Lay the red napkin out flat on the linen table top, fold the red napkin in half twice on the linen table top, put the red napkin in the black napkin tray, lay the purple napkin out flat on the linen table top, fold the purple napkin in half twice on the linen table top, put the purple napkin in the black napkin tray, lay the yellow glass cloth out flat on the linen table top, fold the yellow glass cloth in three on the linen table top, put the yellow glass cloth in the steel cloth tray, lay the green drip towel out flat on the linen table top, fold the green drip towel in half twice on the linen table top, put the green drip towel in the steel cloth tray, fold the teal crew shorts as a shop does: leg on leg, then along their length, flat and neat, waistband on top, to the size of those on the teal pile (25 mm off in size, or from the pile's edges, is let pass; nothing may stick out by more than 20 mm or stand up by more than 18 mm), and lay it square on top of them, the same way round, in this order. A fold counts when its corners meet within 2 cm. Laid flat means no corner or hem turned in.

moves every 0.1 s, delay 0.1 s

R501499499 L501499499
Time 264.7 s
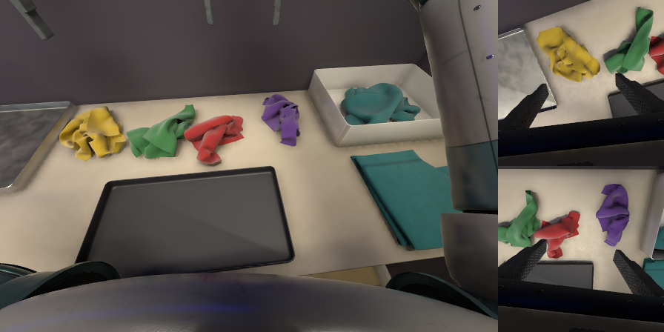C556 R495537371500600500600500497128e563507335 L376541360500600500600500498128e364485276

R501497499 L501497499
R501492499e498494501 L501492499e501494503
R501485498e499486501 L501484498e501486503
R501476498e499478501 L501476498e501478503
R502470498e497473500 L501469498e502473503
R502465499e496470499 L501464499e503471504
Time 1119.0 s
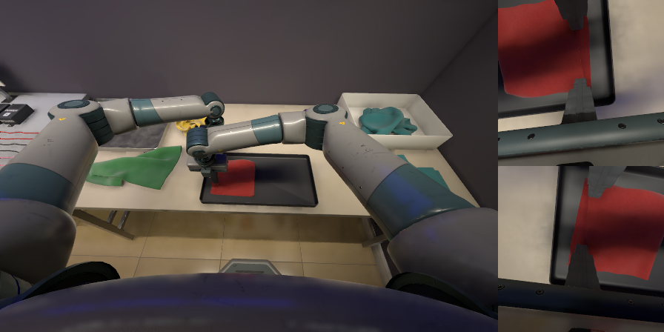C556 R464664344501599512600499497000e547583338 L467664370500599487400500503000e398578334

R500513500 L500514498
R501509499501500500500 L501510500
L501505500
L501502499
hold
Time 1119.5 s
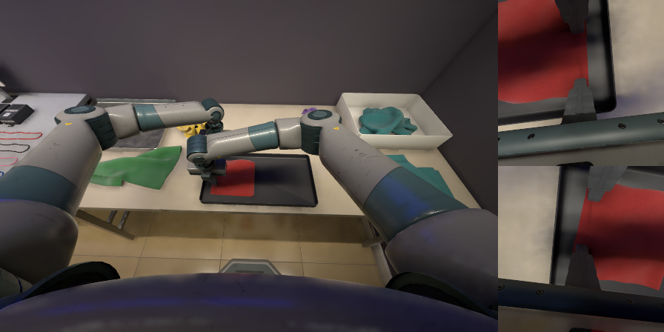C556 R462670345501599514600500497000e545586337 L465670370499599486400500503000e398581333

hold
hold
R501500498
R501500497
R501500495
R501499493
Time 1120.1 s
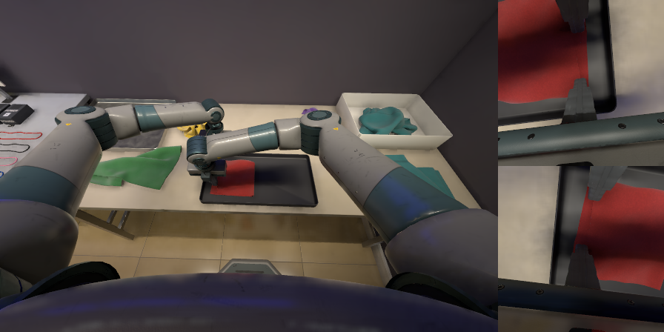C556 R463670345501599514600500497000e545586337 L465670370499599486400500503000e398581333

R501499492
R501499491
R501499492
R501499492
R500499491
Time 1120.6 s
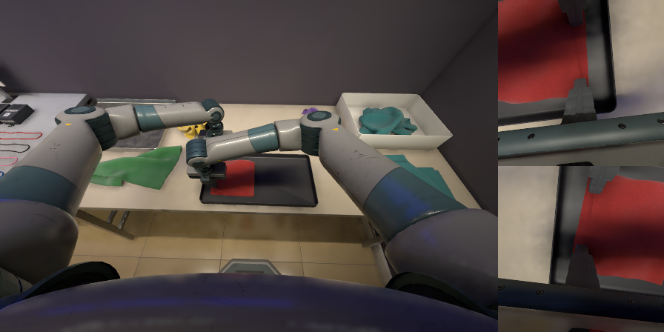C556 R463670342501599514600500497000e545587336 L465670370499599486400500503000e398581333

R500499491
R500499492
R500499494
hold
hold
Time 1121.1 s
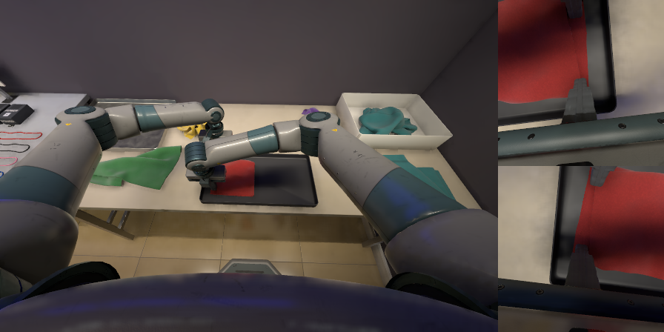C556 R462670339501599514600500497000e545587336 L465670370499599486400500503000e398581333

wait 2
R501497499
R501494499500500500514
R501490499500500500508
R502487498499500500524
R509486495495500501500
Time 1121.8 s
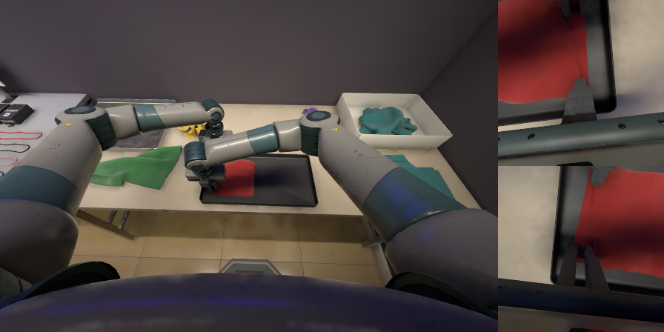C556 R462669339501599514600500497010e545586336 L465670370499599486400500503000e398581333

R516487491492500501530
R520490490491500500500
R517493490493500500500
R512496493
hold
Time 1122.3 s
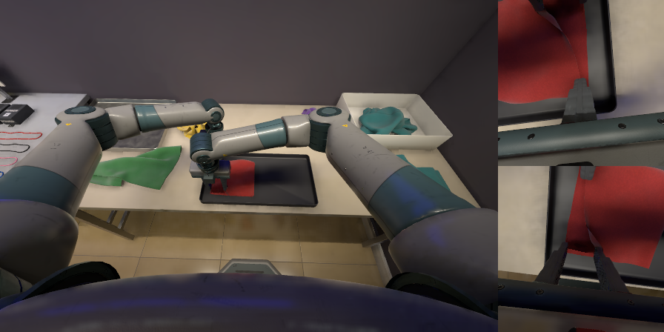C556 R467664336500600505600500497050e551584338 L465670370499599486400500503000e398581333

hold
hold
R501499499
hold
R500498500500500500504 L501497499500500500514
R498497500500500498500 L501494499500500500508
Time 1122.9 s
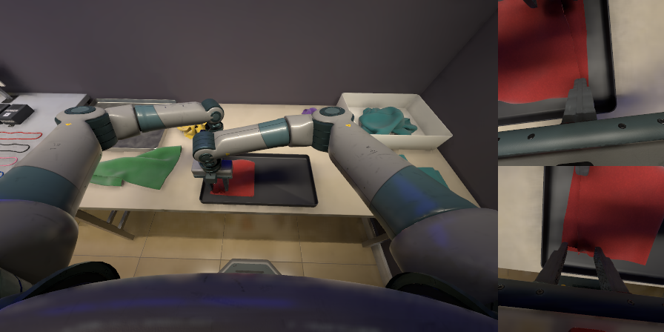C556 R469664336500600504600500497053e552584338 L465670370499599486400500503000e398581333

R496494502501500496512 L501488499500500499515
R492491503502500494500 L501481499501500497500
R490488505503500492516 L500475497502499493540
R488485506504500490500 L498471494502499489540
R489485506504500490508 L496472491502499488536
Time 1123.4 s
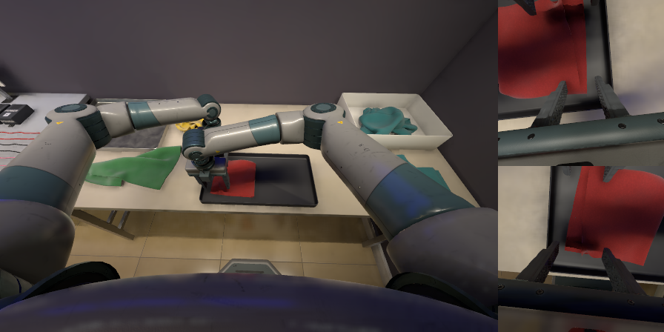C556 R466661337507600506600493497082e546582338 L465664370504599487400504503066e395579332

R491486505504500491500 L495476490502499489500
R495490503503500494500 L497483492501499492500
R498494501
hold
R501498500 L501498499500500499500
